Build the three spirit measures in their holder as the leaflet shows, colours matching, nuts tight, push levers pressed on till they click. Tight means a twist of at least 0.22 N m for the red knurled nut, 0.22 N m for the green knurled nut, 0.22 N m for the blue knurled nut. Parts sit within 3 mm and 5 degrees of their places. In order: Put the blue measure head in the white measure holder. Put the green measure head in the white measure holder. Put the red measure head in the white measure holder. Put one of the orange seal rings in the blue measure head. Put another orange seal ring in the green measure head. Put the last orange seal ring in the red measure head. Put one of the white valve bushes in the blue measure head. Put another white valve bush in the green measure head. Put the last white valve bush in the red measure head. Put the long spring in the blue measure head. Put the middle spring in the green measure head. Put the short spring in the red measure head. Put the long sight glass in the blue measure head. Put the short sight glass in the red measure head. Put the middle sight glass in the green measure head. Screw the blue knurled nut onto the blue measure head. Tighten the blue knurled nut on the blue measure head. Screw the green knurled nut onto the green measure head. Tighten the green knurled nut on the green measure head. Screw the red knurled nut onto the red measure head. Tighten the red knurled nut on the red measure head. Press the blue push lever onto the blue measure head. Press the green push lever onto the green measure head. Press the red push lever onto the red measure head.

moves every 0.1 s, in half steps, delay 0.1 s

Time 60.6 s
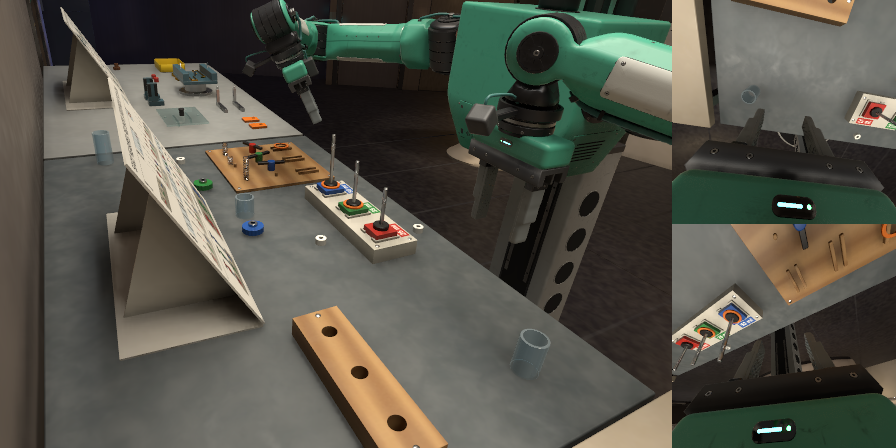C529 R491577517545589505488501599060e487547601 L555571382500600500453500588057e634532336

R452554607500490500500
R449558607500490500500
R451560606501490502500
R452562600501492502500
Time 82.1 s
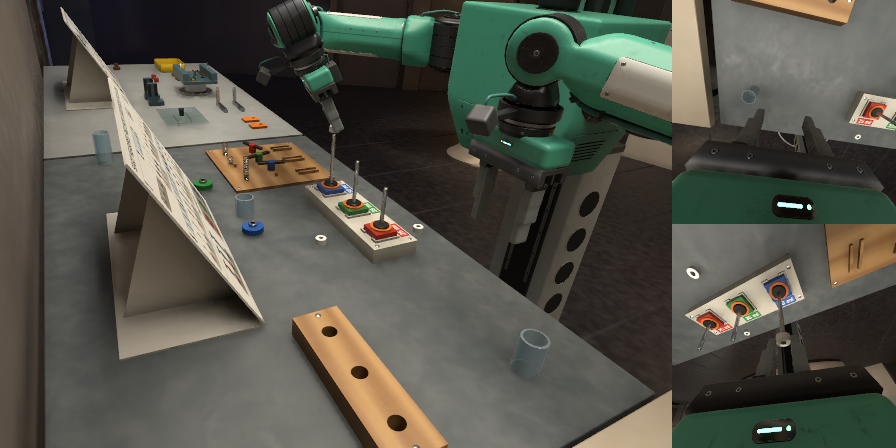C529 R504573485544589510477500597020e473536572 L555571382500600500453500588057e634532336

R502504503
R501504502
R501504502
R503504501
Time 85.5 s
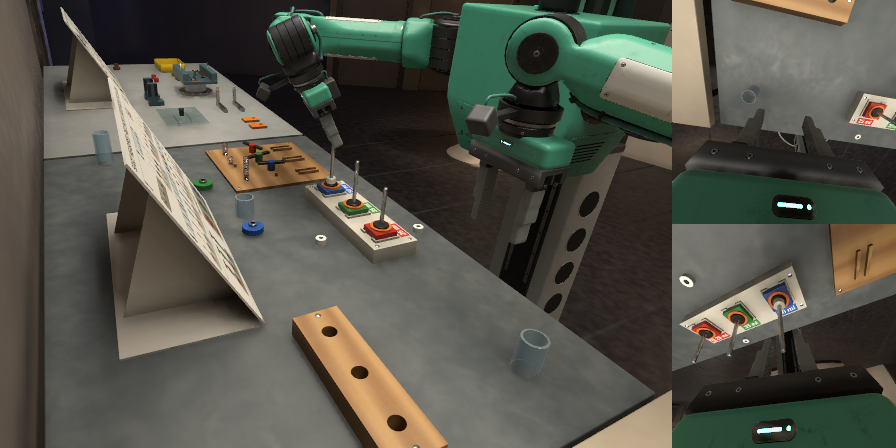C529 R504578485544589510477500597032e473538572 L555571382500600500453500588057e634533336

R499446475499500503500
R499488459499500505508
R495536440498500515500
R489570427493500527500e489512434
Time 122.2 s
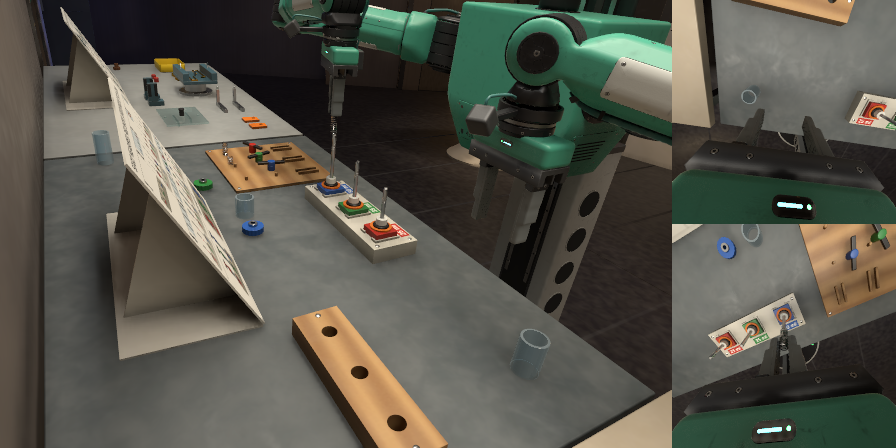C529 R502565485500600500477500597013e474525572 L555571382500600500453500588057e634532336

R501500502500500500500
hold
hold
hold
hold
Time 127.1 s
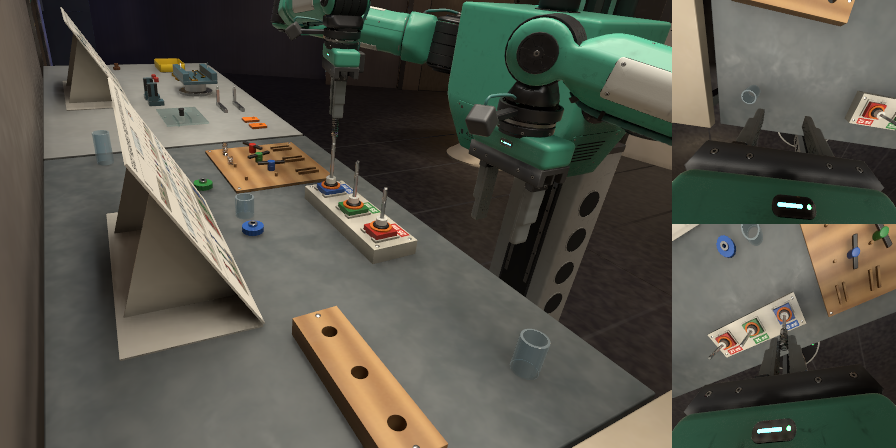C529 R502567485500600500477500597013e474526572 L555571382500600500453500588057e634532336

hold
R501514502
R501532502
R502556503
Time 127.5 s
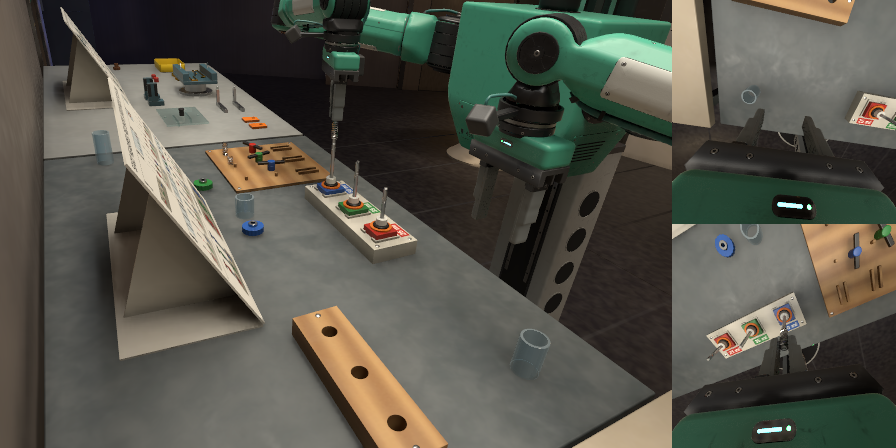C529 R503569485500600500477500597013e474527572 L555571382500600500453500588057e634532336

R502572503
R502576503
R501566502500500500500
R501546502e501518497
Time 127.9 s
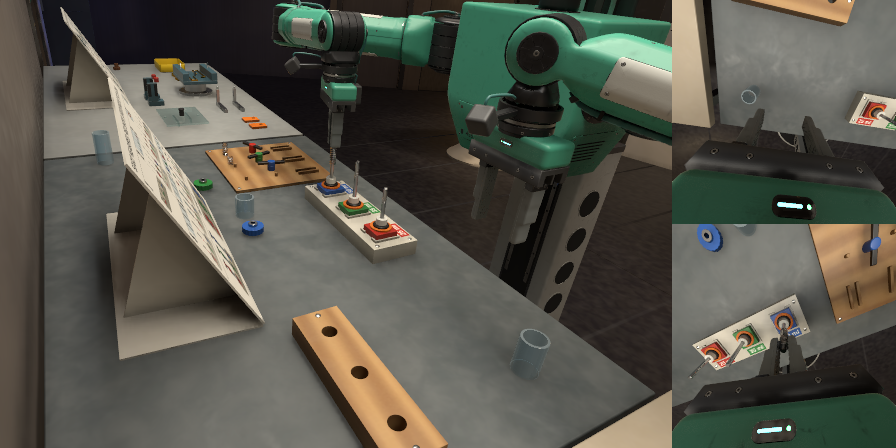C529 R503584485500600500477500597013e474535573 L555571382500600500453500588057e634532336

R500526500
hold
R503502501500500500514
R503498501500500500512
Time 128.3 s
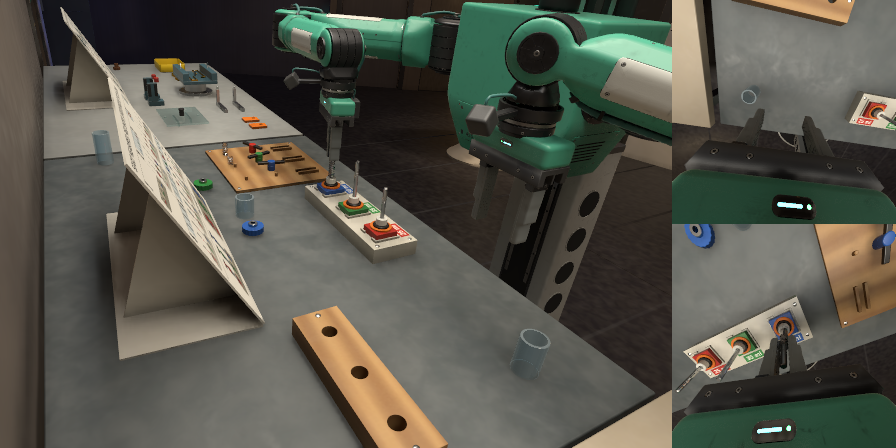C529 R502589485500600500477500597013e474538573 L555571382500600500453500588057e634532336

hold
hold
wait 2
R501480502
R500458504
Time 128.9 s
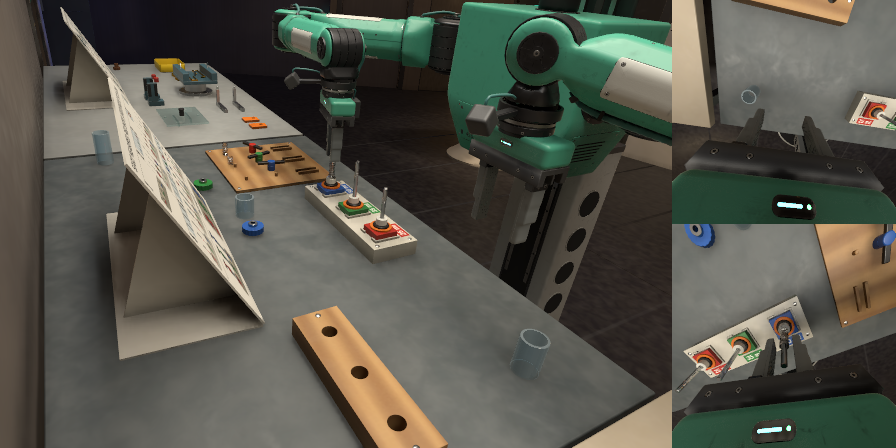C529 R503589485500600500477500597025e474537573 L555571382500600500453500588057e634532336

R499430503
R499412503
R492406510
R479418519500500500508
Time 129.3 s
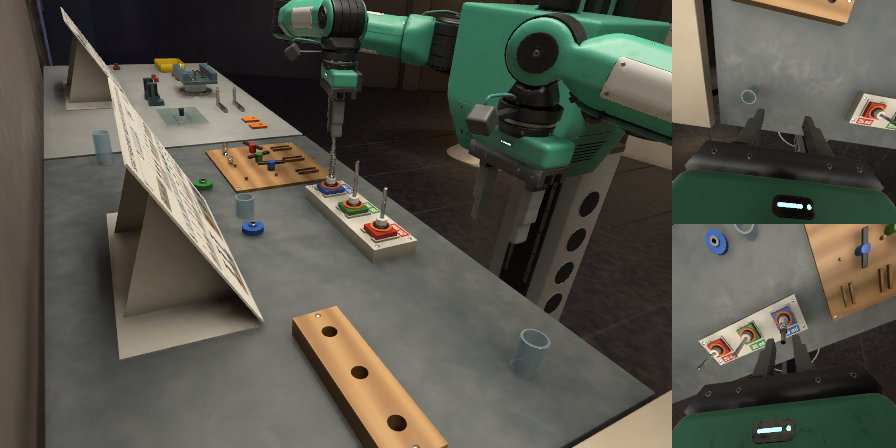C529 R502573485500600500477500597025e474531573 L555571382500600500453500588057e634532336

R456458540e517484548
R437500558e525506574
R422528572
R413542577
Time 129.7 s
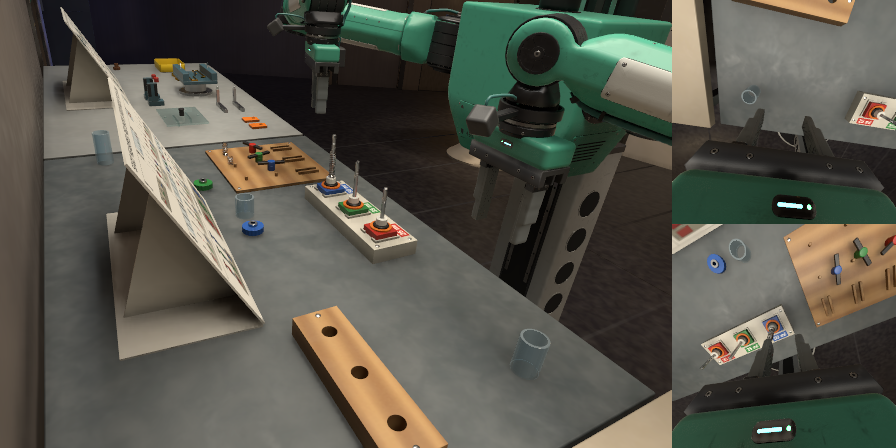C529 R491567494500600500477500597033e477528583 L555571382500600500453500588057e634532336

R410546579
R409546582
R411546581
R413546577
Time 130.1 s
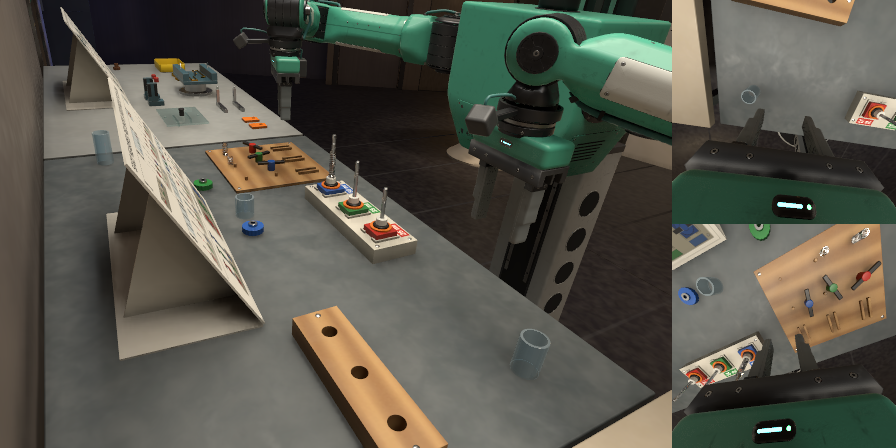C529 R472577511500600500477500597033e486534600 L555571382500600500453500588057e634532336

R410548576e529508541
R412550575
R410550576
R414548574
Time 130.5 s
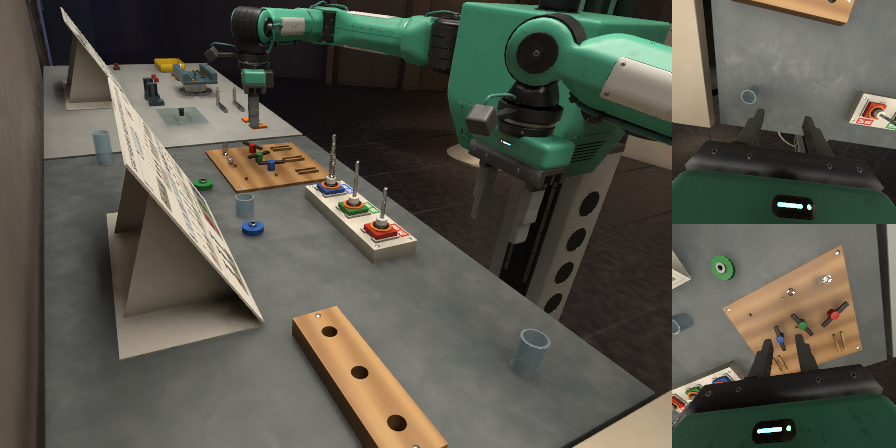C529 R453588527501600500477500597033e493537610 L555571382500600500453500588057e634532336

R419544571
R432536561
R450526546
R470516527
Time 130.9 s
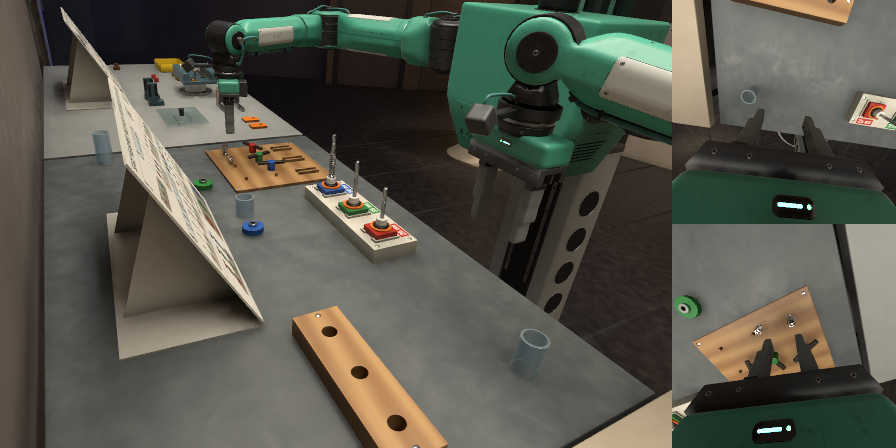C529 R436597541501600500477500597033e496539613 L555571383500600500453500588057e634532336

R486508511
hold
hold
hold
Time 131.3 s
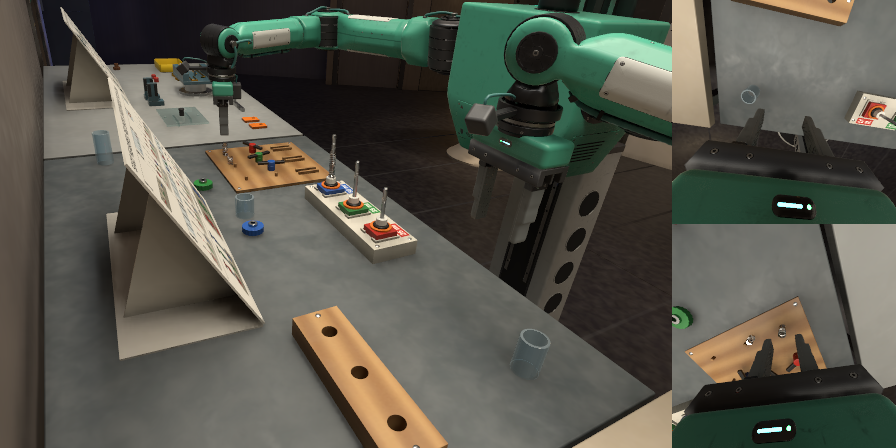C529 R433599543500600500477500597033e496540613 L555571383500600500453500588057e634532336

hold
R503498501
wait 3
R503498498
hold
hold
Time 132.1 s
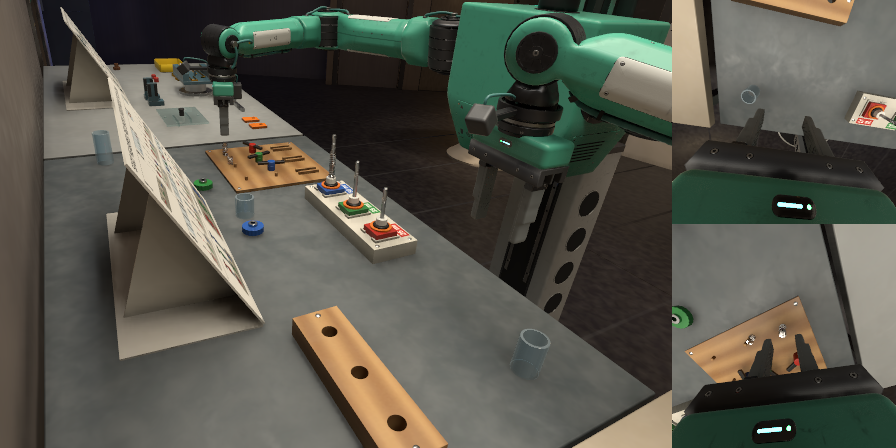C529 R433599543500600500477500597033e496540613 L555571383500600500453500588057e634532336

hold
R502510499
R501524497
R501536497
R501536497500498500500
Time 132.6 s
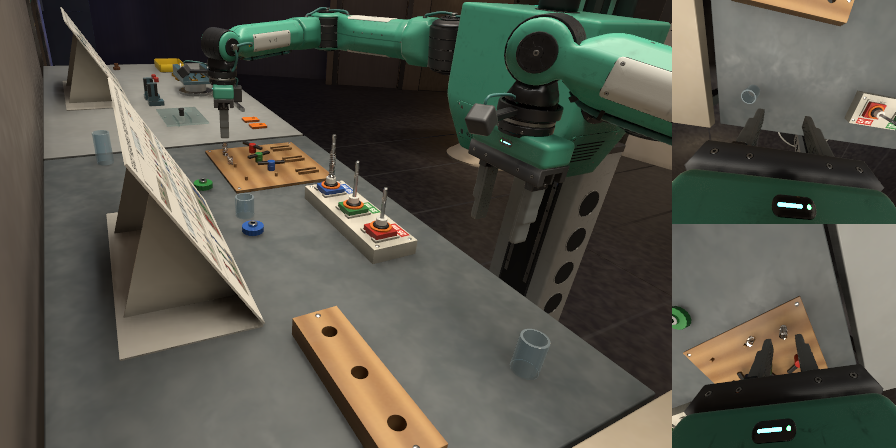C529 R433601543500600500477500597033e495541613 L555571383500600500453500588057e634532336

R502532499
R502524499500500500500
R503514501
R502504499
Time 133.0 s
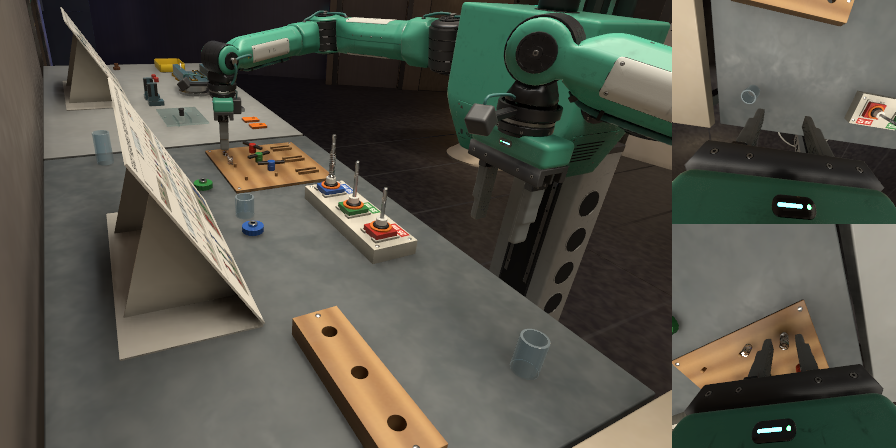C529 R433608543500600500477500597033e495543612 L555571383500600500453500588057e634532336

hold
R502498499500500500487
hold
hold
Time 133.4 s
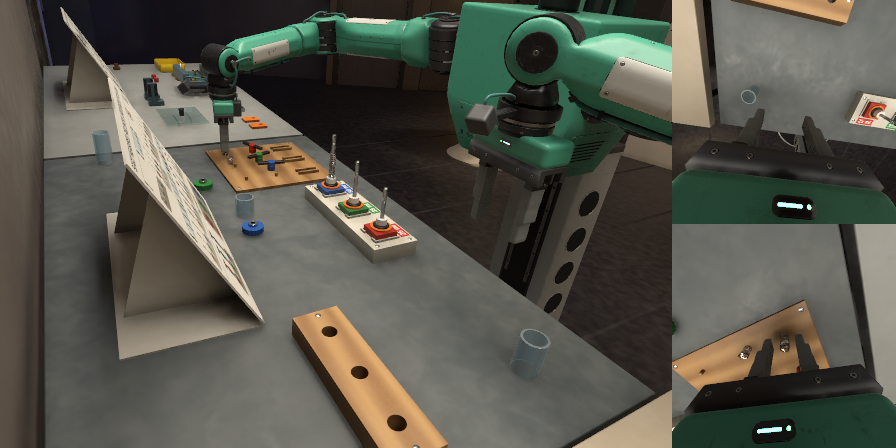C529 R433609542500600500477500597028e495543612 L555571383500600500453500588057e634532336

hold
R503496501500500500480
hold
hold
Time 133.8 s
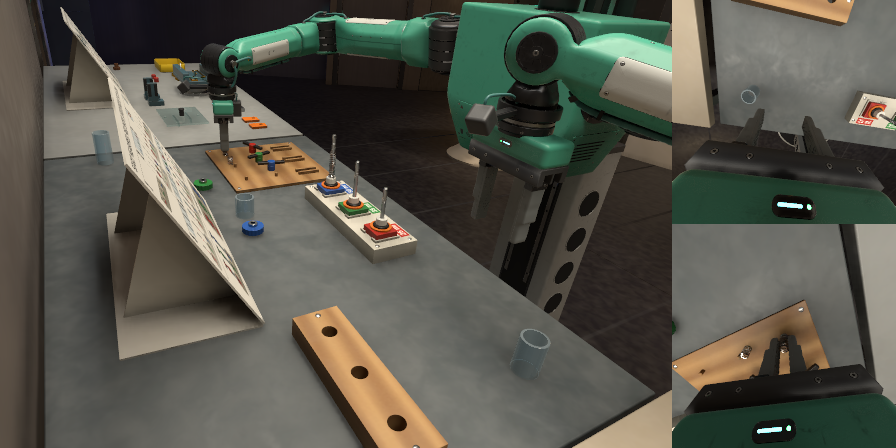C529 R433609542501600500477500597013e495543612 L555571383500600500453500588057e634532336

hold
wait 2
R503482501e500492500
R506460499e497484499
R518434487
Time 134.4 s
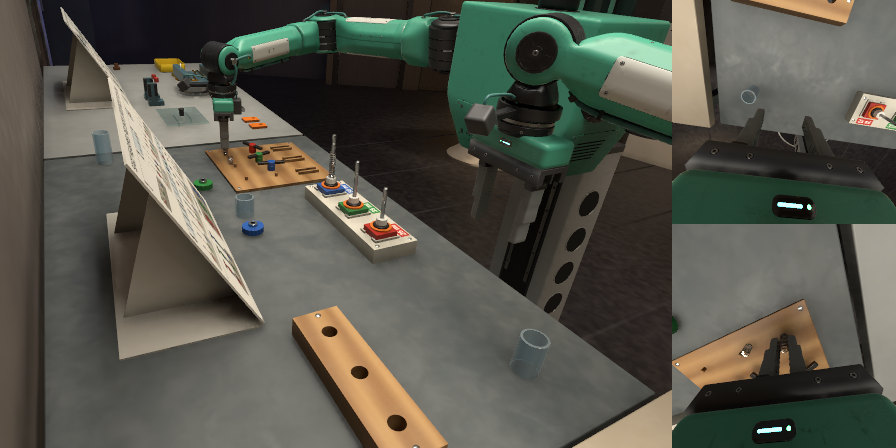C529 R433607542501600500477500597013e495542612 L555571383500600500453500588057e634532336

R535418470
R556426446
R573448427
R583462416
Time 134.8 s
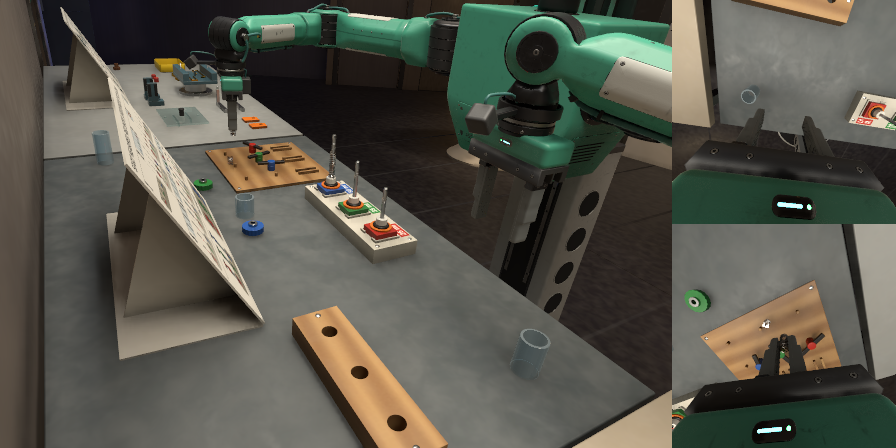C529 R442592534500600500477500597013e495539612 L555571383500600500453500588057e634533336

R586466414
R588466413
R587466416e465488453
R585466417e462486448
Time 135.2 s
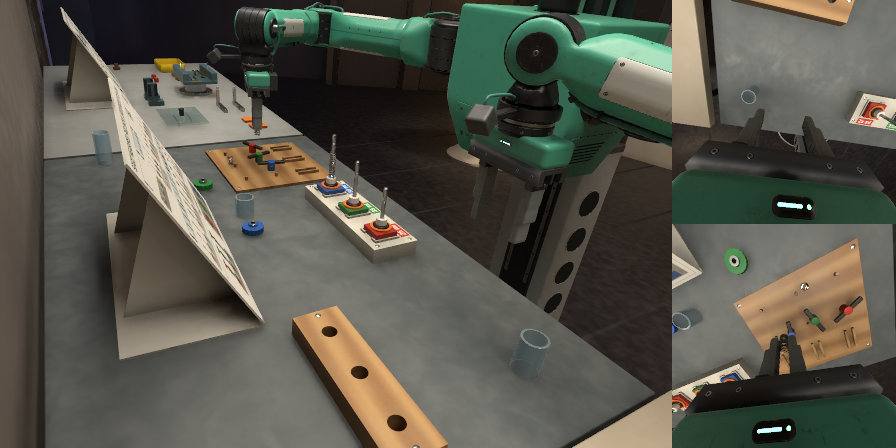C529 R460585516500600500477500597013e489538605 L555571382500600500453500588057e634533336

R587466416e461486437
R587468416e458490425
R586468414e457488416
R588468413e459482411
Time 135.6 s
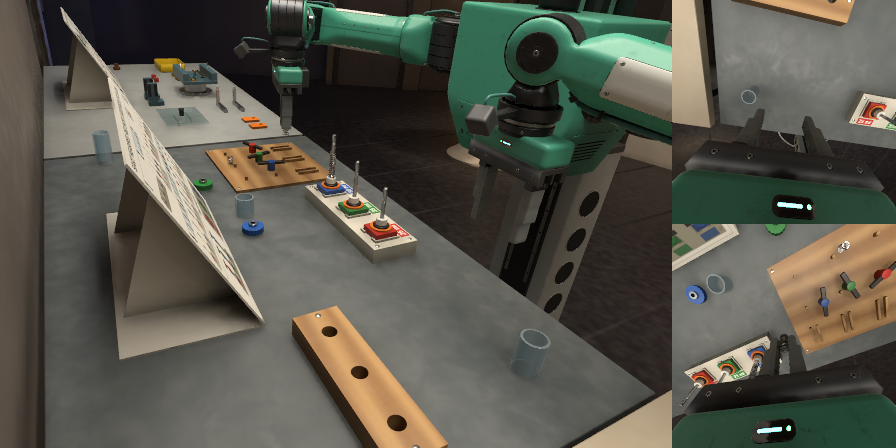C529 R478578498500600501477499597013e481535592 L555571382500600500453500588057e634532336

R586468414
R587468416
R588466417
R588468417498500501500
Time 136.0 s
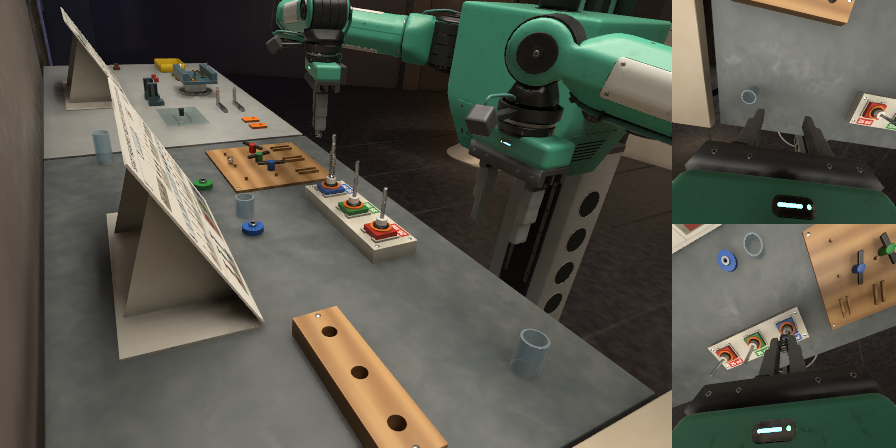C529 R497571480500600501477499597013e473530571 L555571382500600500453500588057e634532336

R584476422e489470388
R565502438e495486410
R545528459
R524538481
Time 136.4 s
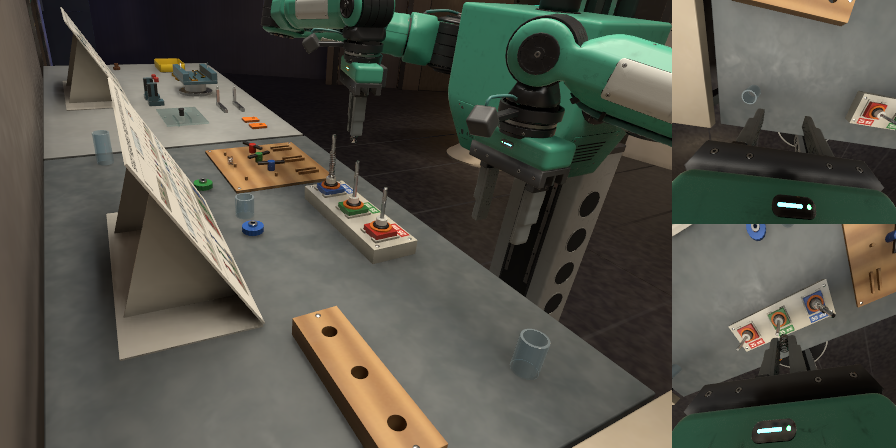C529 R513570464499600501477499597013e471525548 L555571382500600500453500588057e634532336

R510534497
R502520503
hold
R501500502
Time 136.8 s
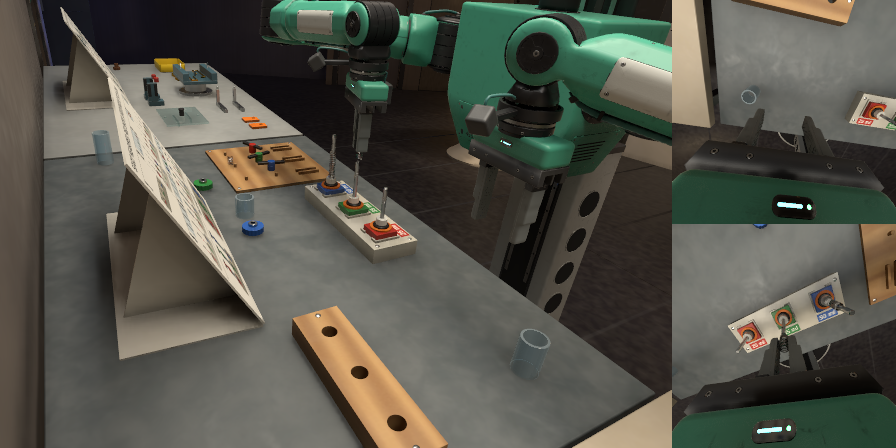C529 R514576463500600500477500597013e470529544 L555571382500600500453500588057e634532336

hold
hold
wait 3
R500498504
R499498505
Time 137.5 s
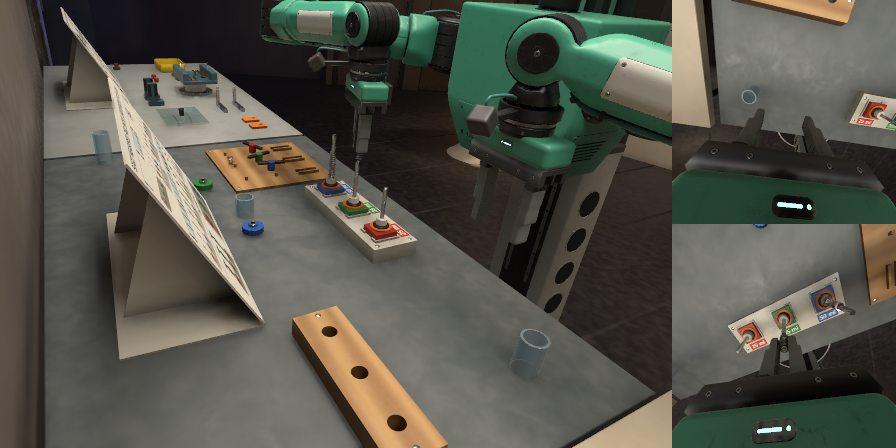C529 R514576463500600500477500597013e470529544 L555571382500600500453500588057e634532336

hold
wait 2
R501500502
R501502502
R500502500
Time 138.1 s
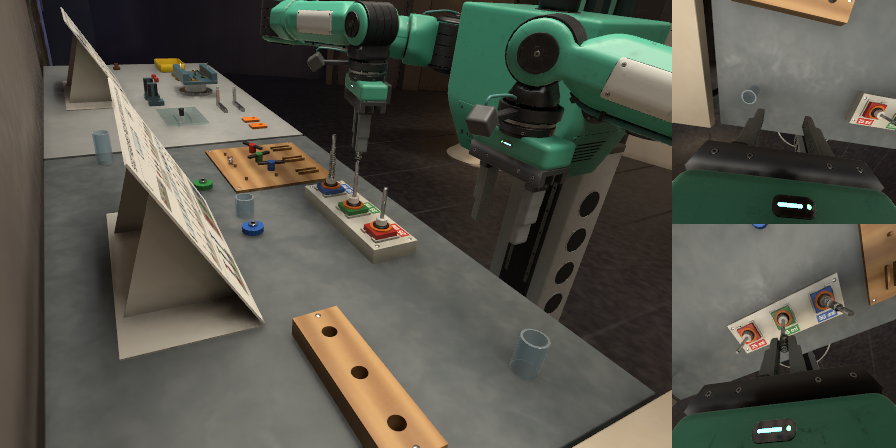C529 R514576463500600500477500597013e470529544 L555571382500600500453500588057e634532336

R498502501
R499502503
R501504502
R501504502
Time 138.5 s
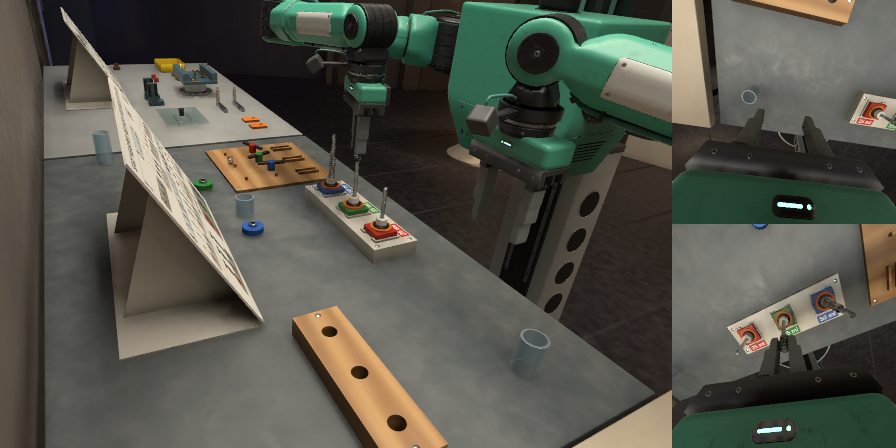C529 R514576463500600500477500597013e470530544 L555571382500600500453500588057e634532336

R501502502
R501502502
R501504502
R501504502
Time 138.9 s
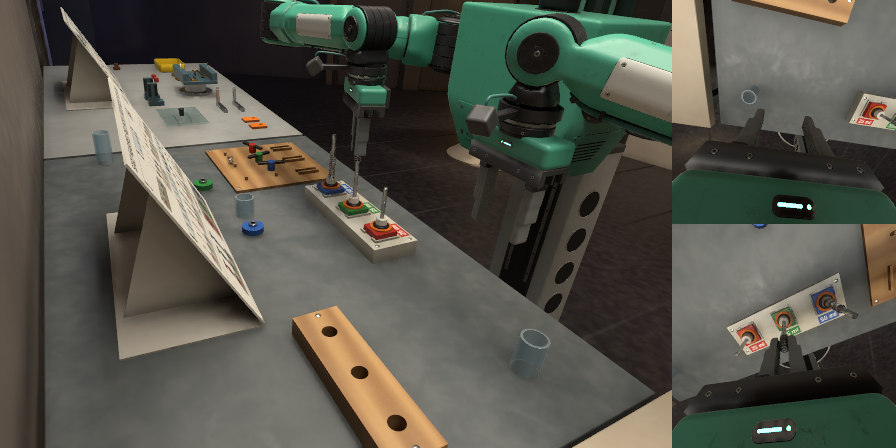C529 R514577463500600500477500597013e470530544 L555571382500600500453500588057e634532336

R501502502
hold
hold
R502518503
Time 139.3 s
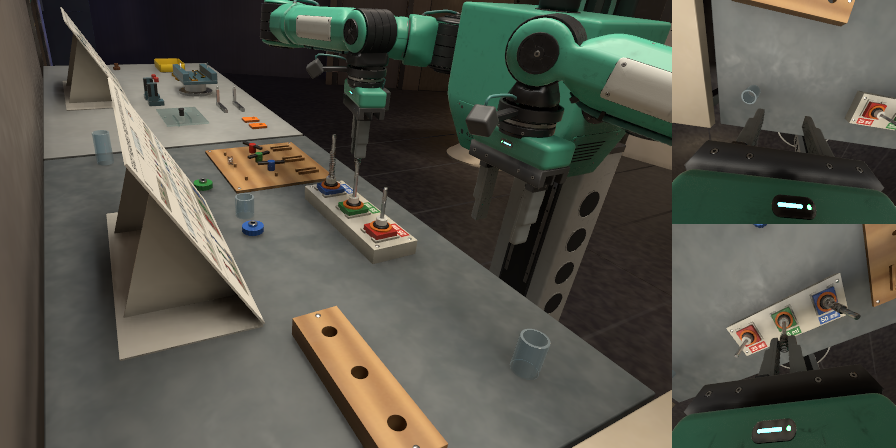C529 R514578462500600500477500597013e470531544 L555571382500600500453500588057e634532336

R502540503
R502562503
R503572501
R503560501
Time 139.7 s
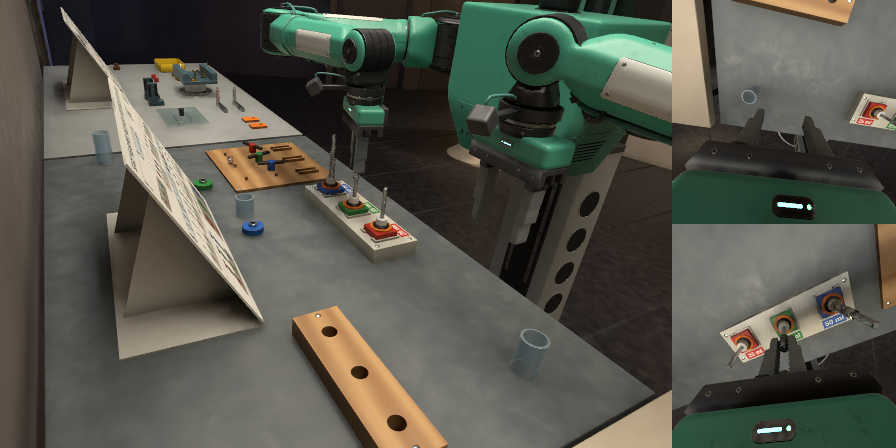C529 R514588463500600500477500597013e470535544 L555571382500600500453500588057e634532336

R502536503
R500516504
R500504504500500500515
R501500502500500500512
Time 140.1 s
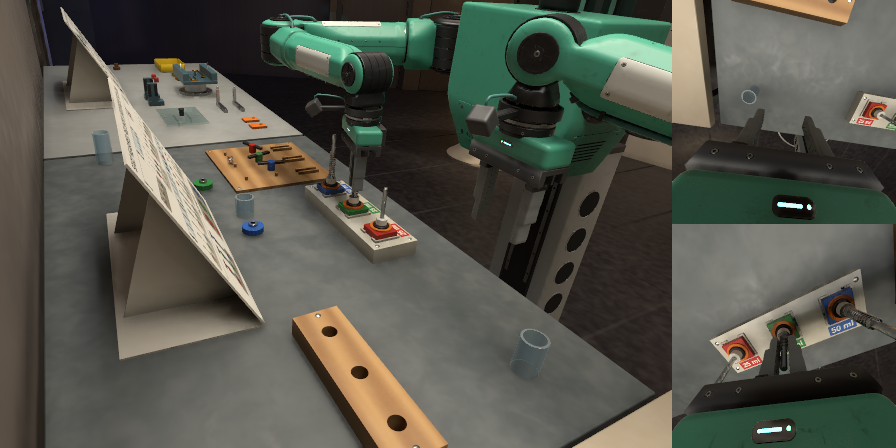C529 R514595463500600500477500597014e470541544 L555571382500600500453500588057e634532336

hold
R501498502
hold
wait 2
R499482503
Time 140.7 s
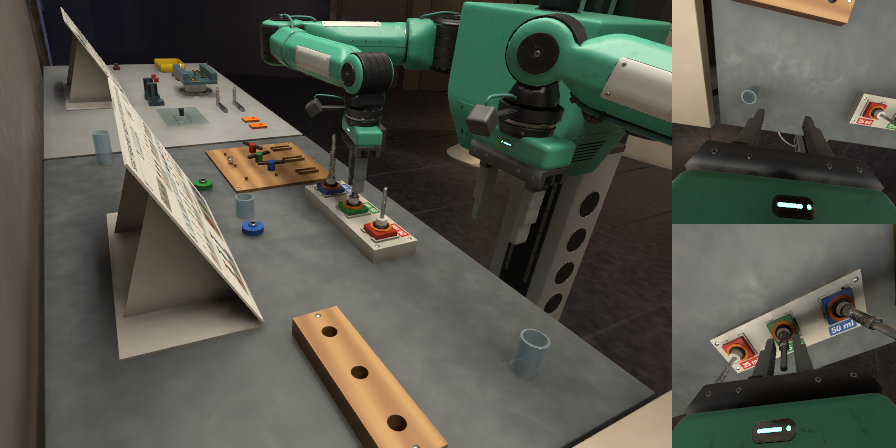C529 R514595463500600500477500597025e470541544 L555571382500600500453500588057e634532336

R499460503
R501432502
R501412502e501446495
R497404507e502440503
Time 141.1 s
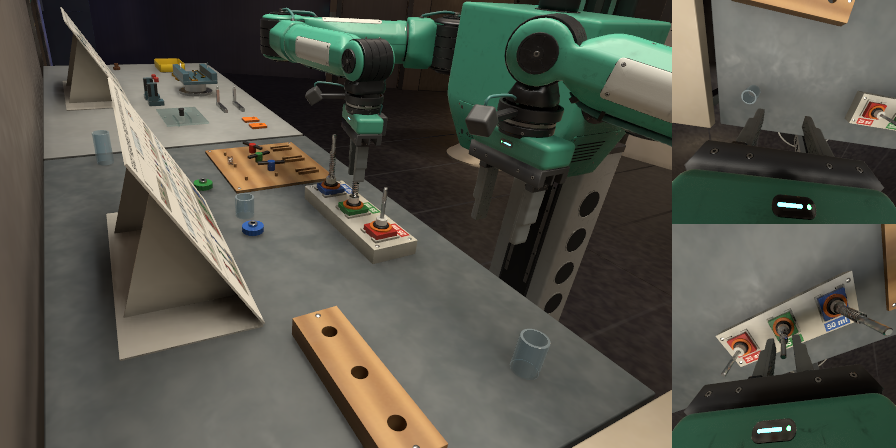C529 R514588463500600500477500597025e470537544 L555571382500600500453500588057e634532336

R488412514500500500508
R467442534500504500500
R446476553500508500500
R426508572500512500500
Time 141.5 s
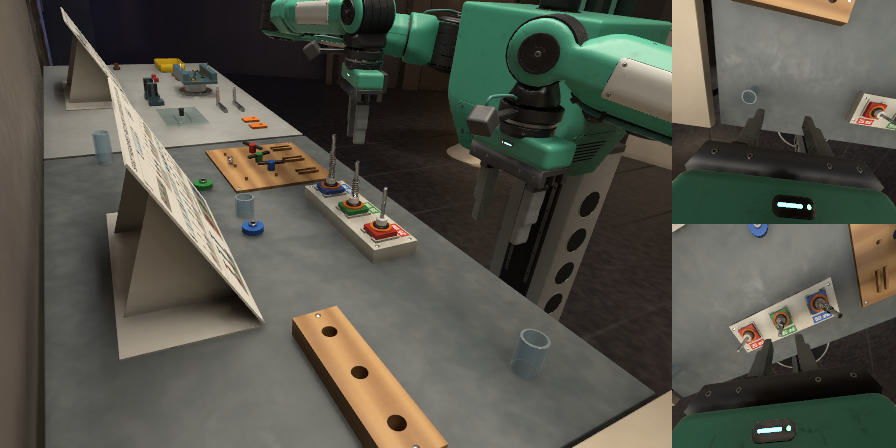C529 R511570465500600500478500598033e471527549 L555571382500600500453500588057e634532336

R419530578500516500500
R415540581500520500500
R417540579500522500500
R415540581500524500500e531520596
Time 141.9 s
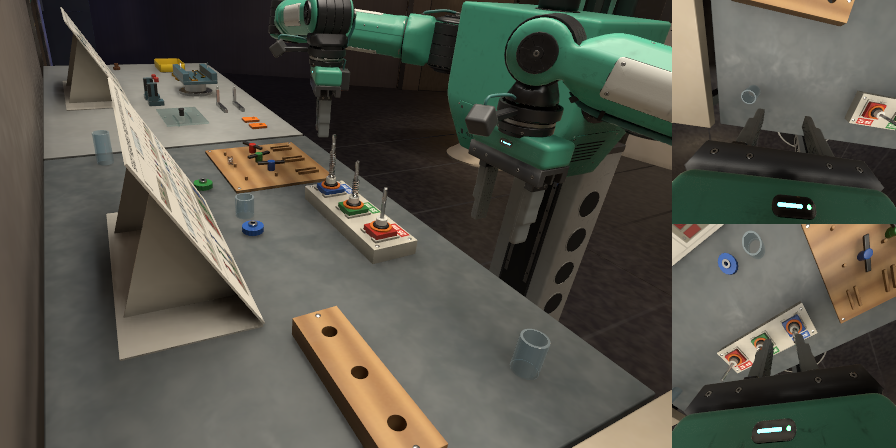C529 R494575481500600500489500599033e473532571 L555571382500600500453500588057e634532336

R414542579501526502500e532516586
R413542577501526502500e532514577
R414540579500524500500
R412538580500524500500
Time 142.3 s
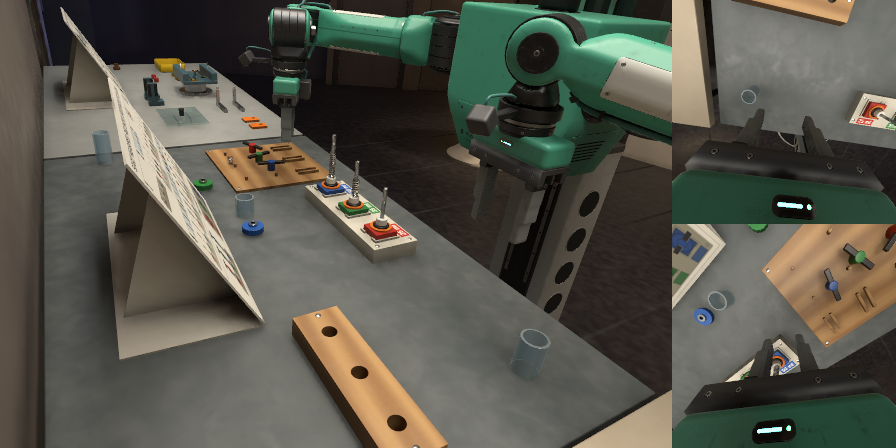C529 R475584497500600500507500600033e480536590 L555571382500600500453500588057e634532336

R415538576501522502500
R414542574501520502500
R416542573501516502500
R423540571501510502500
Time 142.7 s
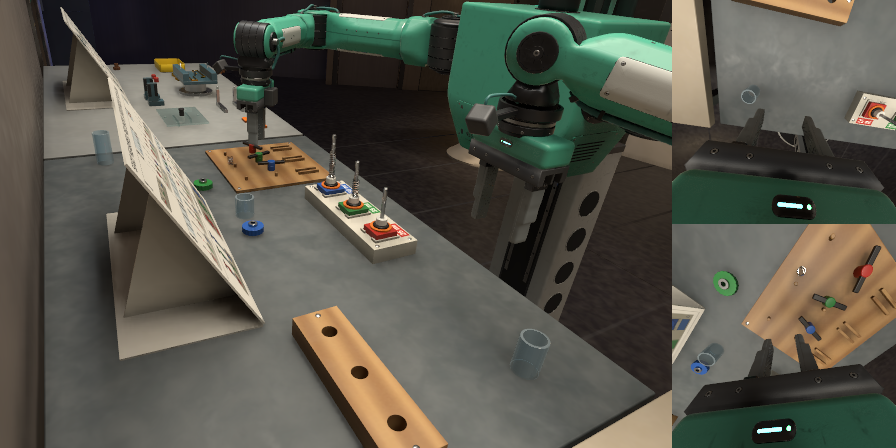C529 R456593513501600500524500597033e487539601 L555571382500600500453500588057e634532336

R431534564499506503500
R450524546
R471514529
R488506512500500500500
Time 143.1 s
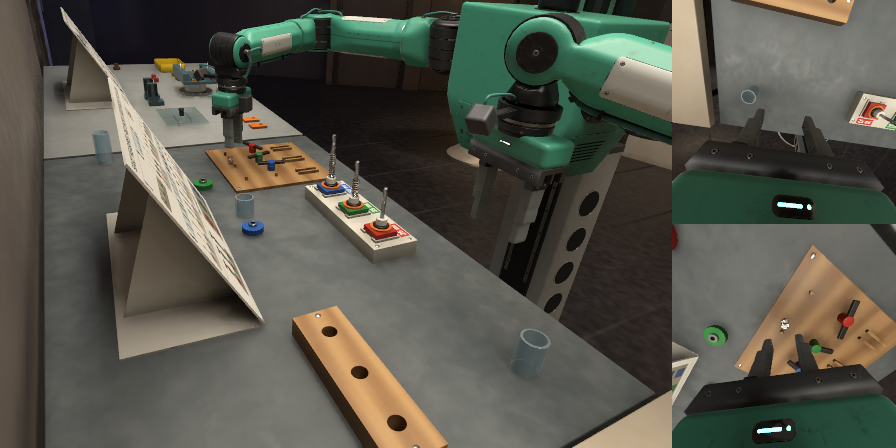C529 R441601527500600500529500596033e490541606 L555571383500600500453500588057e634532336

hold
hold
hold
hold
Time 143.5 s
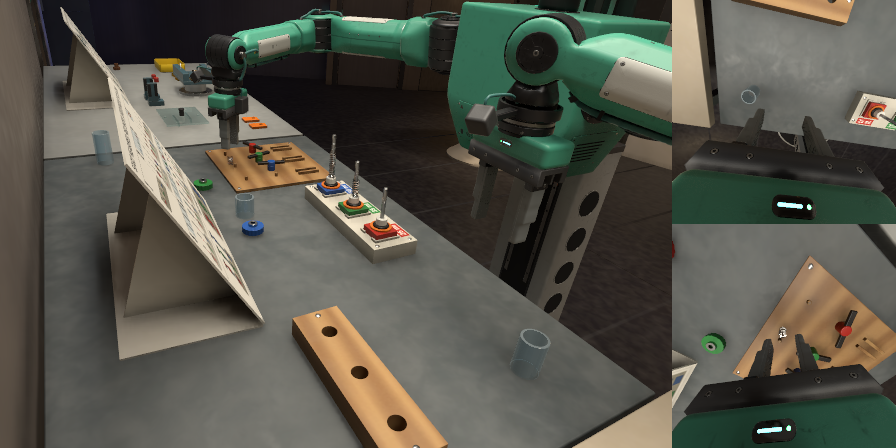C529 R440602528500600500529500596033e490541606 L555571382500600500453500588057e634532336

hold
hold
R503496498
hold
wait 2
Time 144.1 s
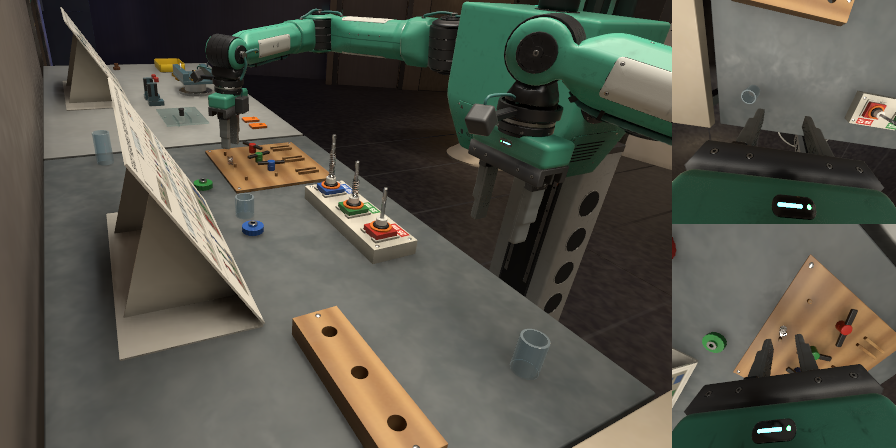C529 R440602528500600500529500596033e490541606 L555571382500600500453500588057e634532336

R500510500e493494492
R499522498e495500491
R500530500
R503534501
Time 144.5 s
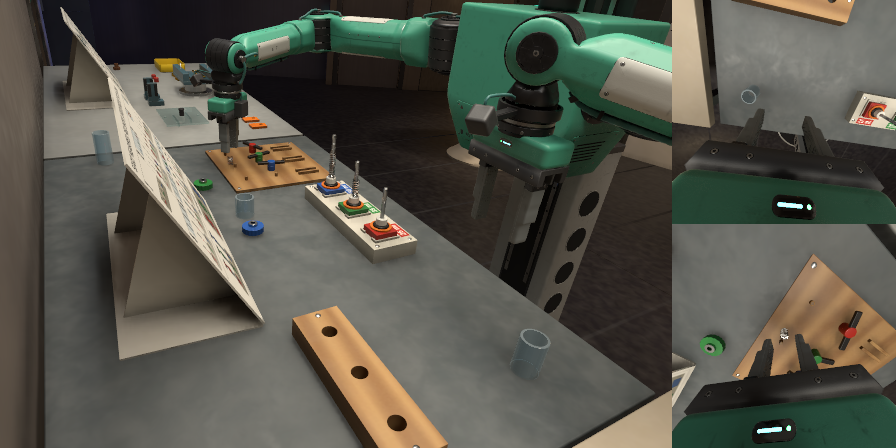C529 R439604527500600500529500596033e490541606 L555570382500600500453500588057e634532336

R503534501
R502522499
R502510499
hold
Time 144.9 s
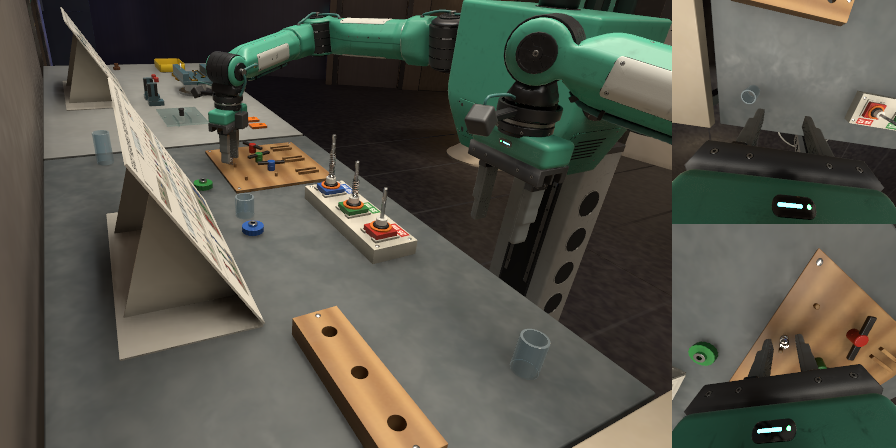C529 R440611527500600500529500596033e490543605 L555571382500600500453500588057e634532336

hold
R502498499500500500487
hold
hold
hold
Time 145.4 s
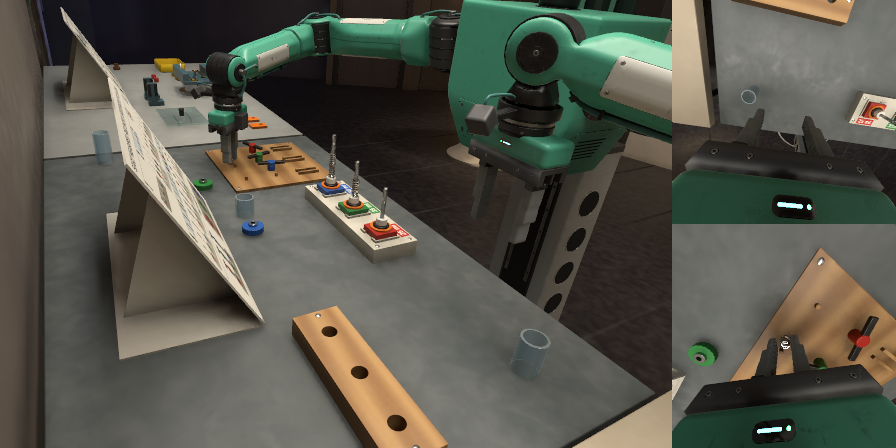C529 R439611527500600500529500596020e489543605 L555571382500600500453500588057e634532336

R503498501501500502480
hold
R501498502500500500500
hold
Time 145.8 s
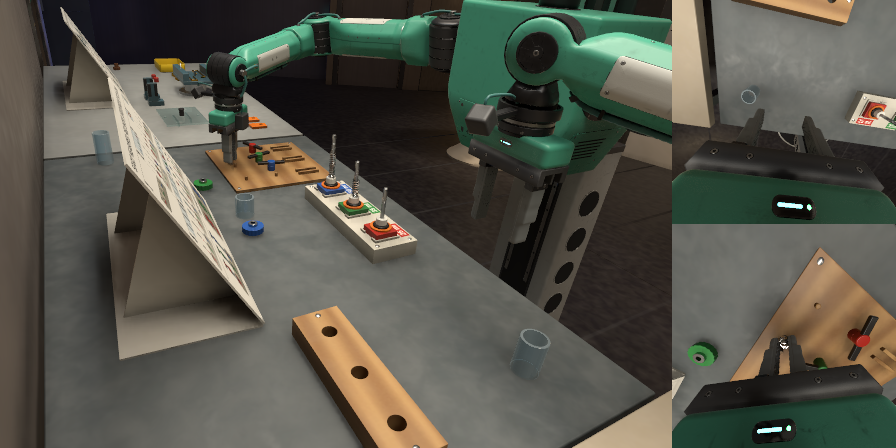C529 R440611527500600500529500596014e489543605 L555571382500600500453500588057e634532336

hold
hold
R503478501
R505456497
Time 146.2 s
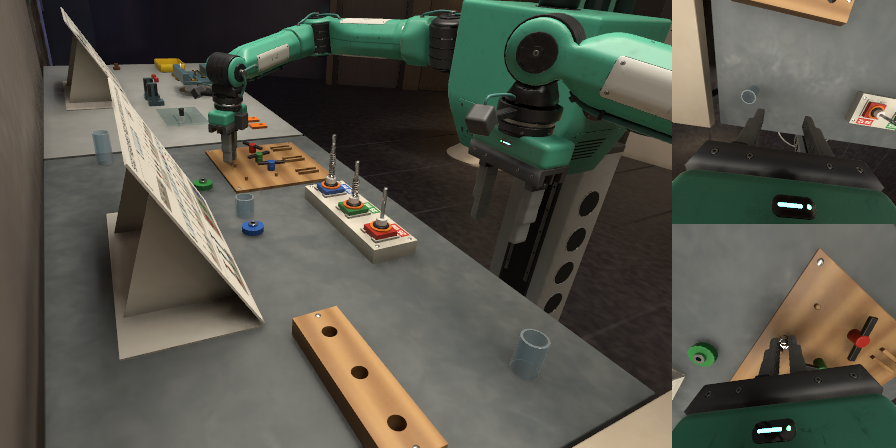C529 R439611527500600500529500596013e489543605 L555571382500600500453500588057e634532336

R518432483
R535420465500498500500
R559428439500492500500
R580452420502488499500
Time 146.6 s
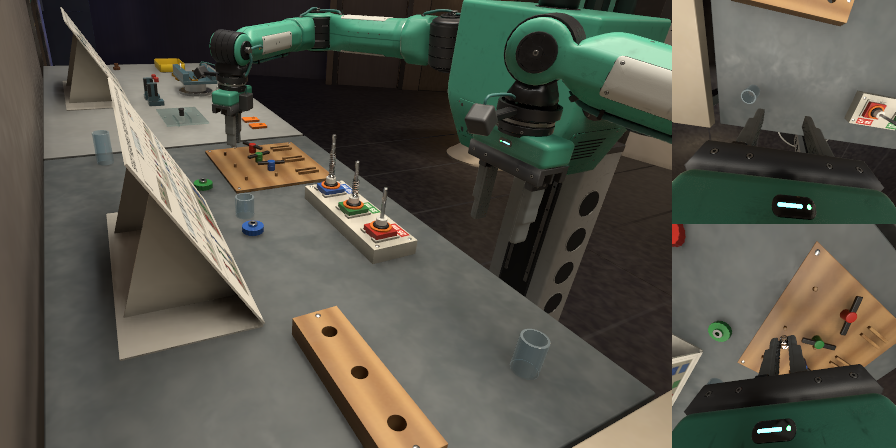C529 R444597522499600500528500596013e489540605 L555571383500600500453500588057e634532336

R589466410502486499500e467494448
R588468409499484498500e464490440
R589470408499482498500e462492432
R589472410500482500500e462492427
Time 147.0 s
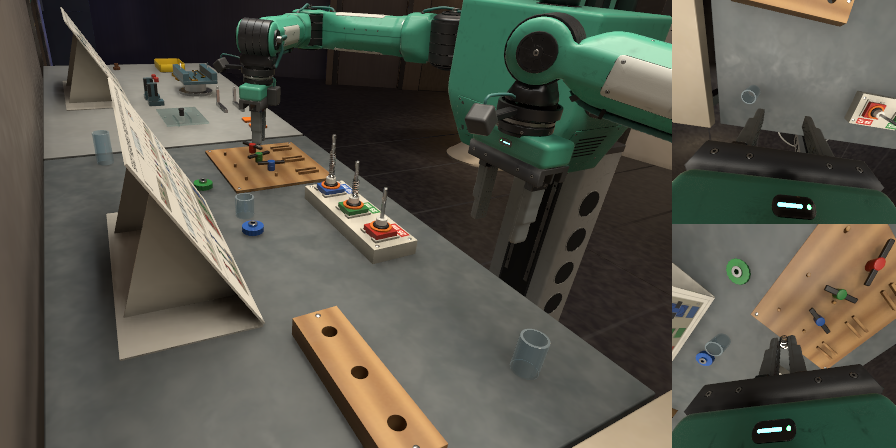C529 R463589503500600500517500599013e483538595 L555571382500600500453500588057e634531336

R590468409500480500500
R592466408499480498500
R595468409499480498500
R596470411500480500500
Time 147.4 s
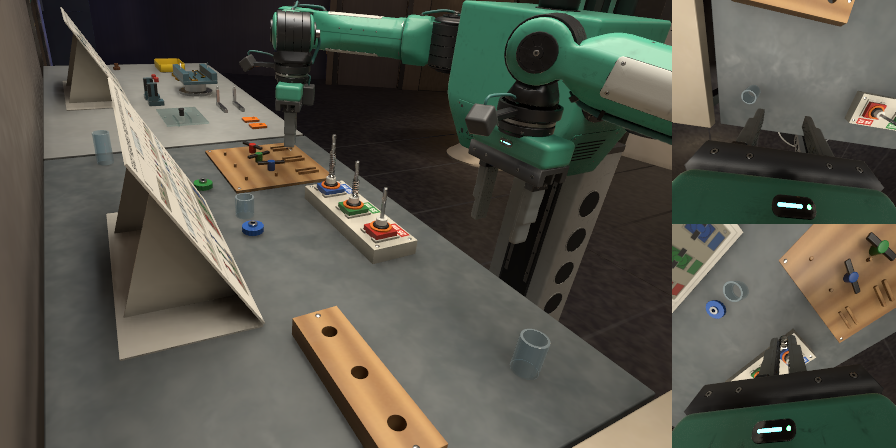C529 R482583483500600501502499600013e475536578 L555571382500600500453500588057e634532336

R596472411500480500500
R592472413499480498500
R592472413497482499500e492478381
R592472413497484499500
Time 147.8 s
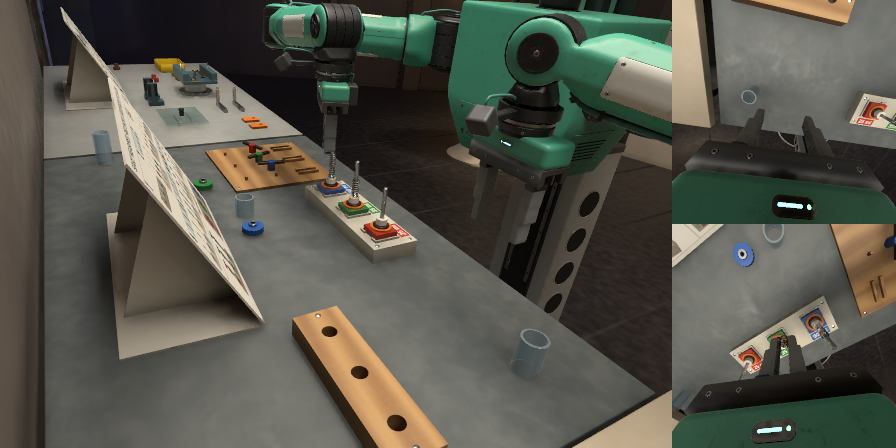C529 R502577464500600501488499599013e470534553 L555571382500600500453500588057e634532336

R589472415499486498500
R584478418499488498500
R569502431498492501500
R549530453
